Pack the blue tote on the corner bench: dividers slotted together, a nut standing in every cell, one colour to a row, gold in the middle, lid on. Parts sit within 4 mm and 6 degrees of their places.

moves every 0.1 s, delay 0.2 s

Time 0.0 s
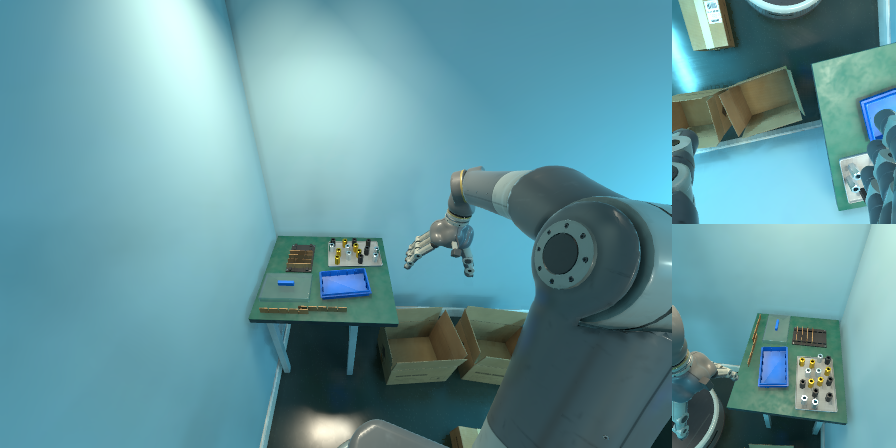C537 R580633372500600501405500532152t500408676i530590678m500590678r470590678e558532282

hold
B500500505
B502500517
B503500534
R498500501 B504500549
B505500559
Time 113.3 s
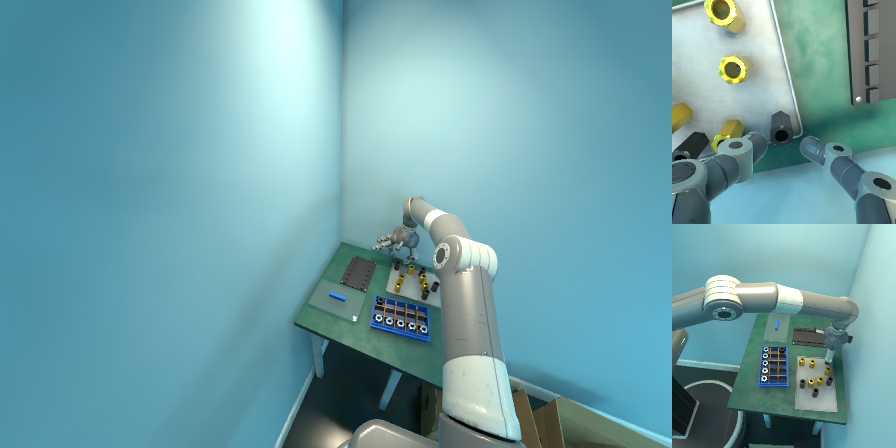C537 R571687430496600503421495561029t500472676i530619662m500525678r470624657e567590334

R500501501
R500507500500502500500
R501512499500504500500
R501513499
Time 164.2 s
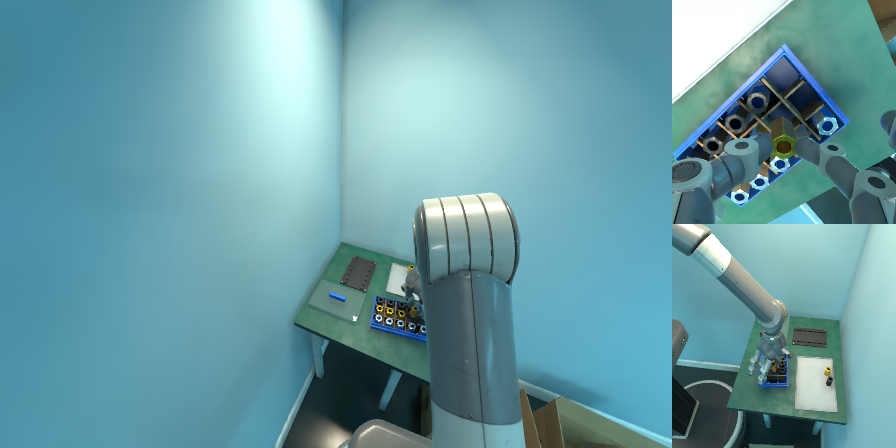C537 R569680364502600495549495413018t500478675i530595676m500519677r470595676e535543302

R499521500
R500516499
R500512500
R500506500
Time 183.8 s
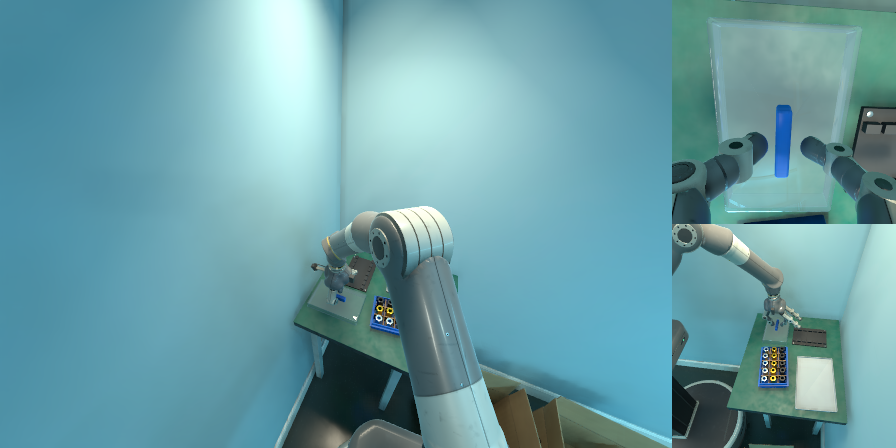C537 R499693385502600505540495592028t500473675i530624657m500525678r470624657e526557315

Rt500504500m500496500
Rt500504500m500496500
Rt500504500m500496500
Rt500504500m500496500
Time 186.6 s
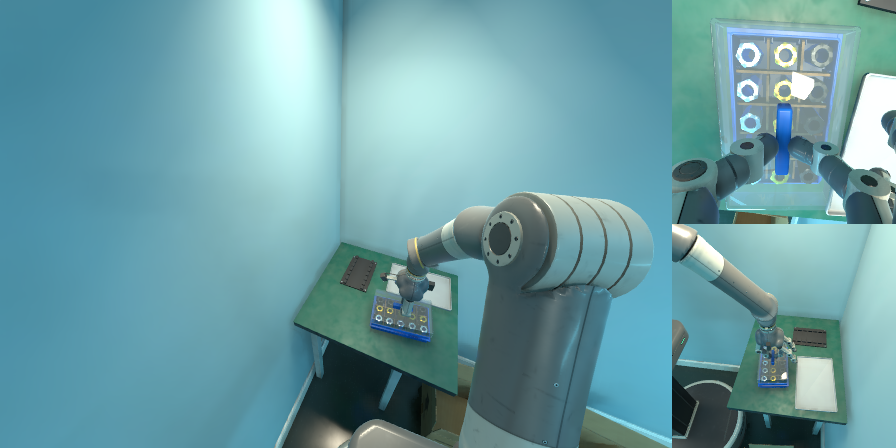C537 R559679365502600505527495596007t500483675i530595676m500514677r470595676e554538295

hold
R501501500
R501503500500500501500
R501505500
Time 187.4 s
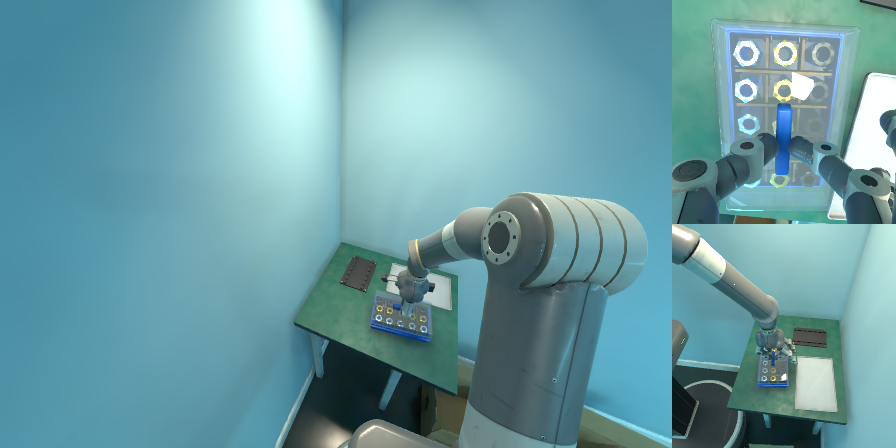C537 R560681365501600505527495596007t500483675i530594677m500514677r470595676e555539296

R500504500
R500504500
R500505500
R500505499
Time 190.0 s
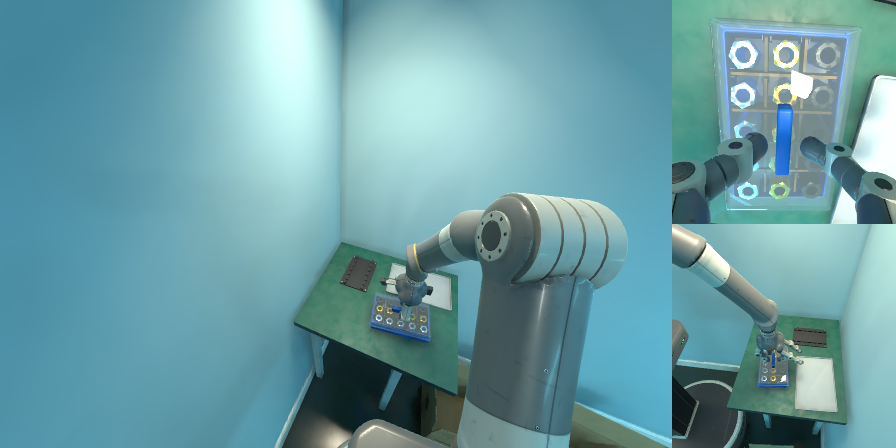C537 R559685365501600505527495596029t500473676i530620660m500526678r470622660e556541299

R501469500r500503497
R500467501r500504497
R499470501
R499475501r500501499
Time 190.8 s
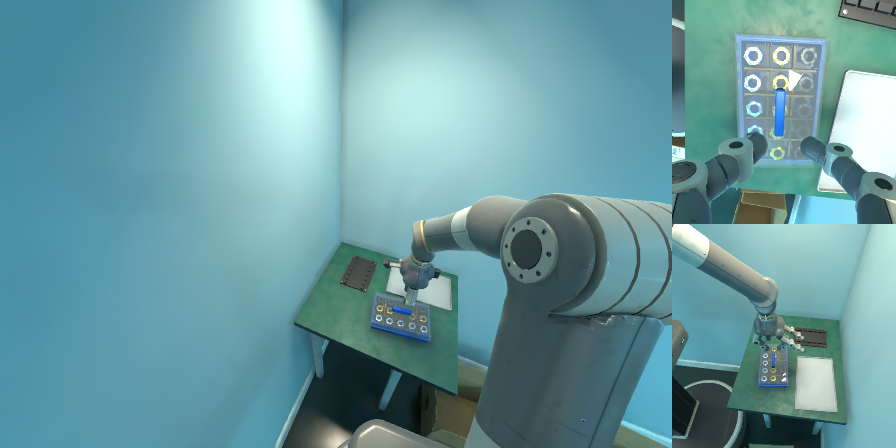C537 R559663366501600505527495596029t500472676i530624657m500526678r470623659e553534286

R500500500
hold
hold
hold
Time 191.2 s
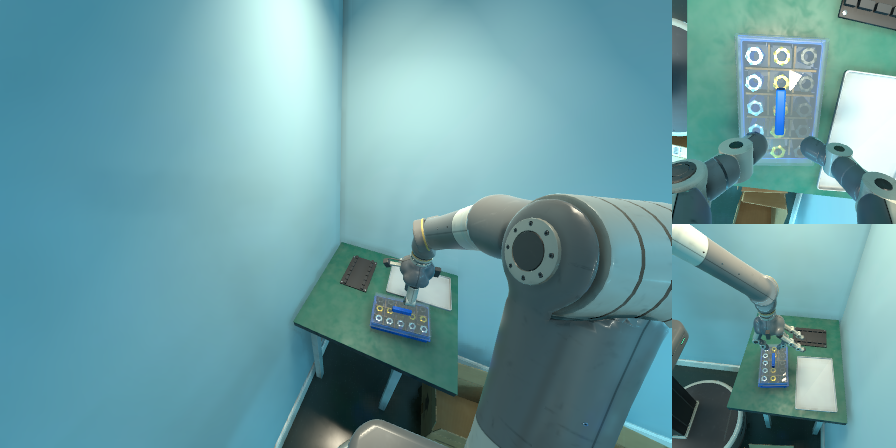C537 R559663366501600505527495596029t500472676i530624657m500526678r470623659e553533285

hold
hold
hold
hold
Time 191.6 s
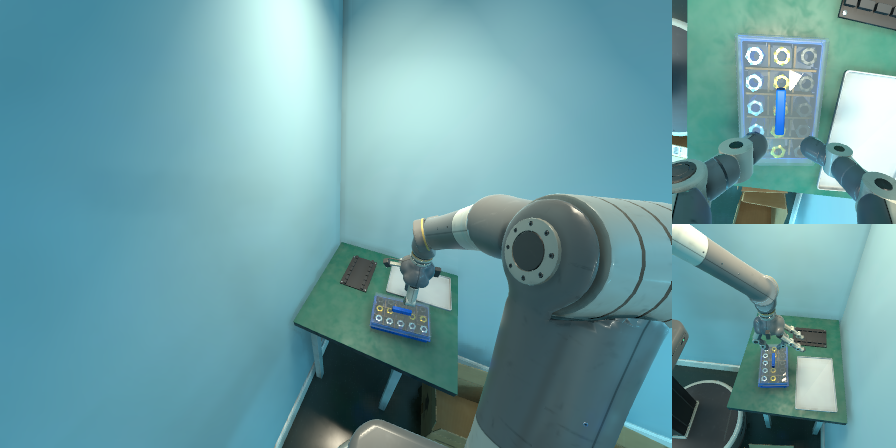C537 R559663366501600505527495596029t500472676i530624657m500526678r470622659e553533285

hold
hold
hold
hold
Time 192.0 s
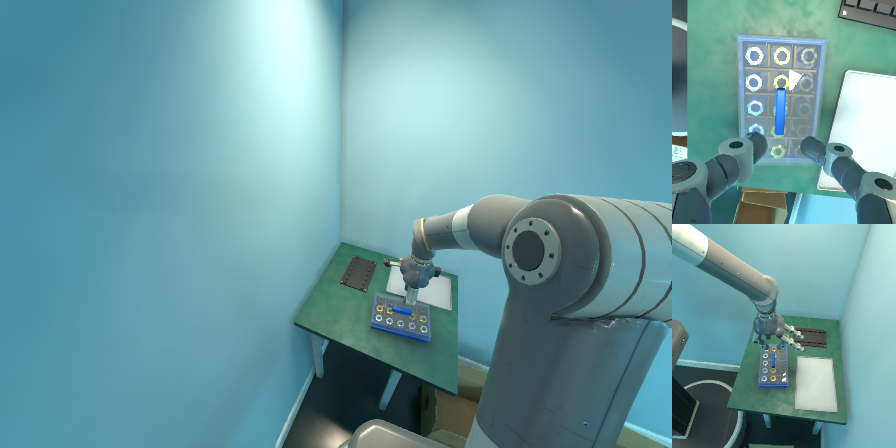C537 R559663366501600505527495596029t500472676i530624657m500526678r470622659e553533285

done
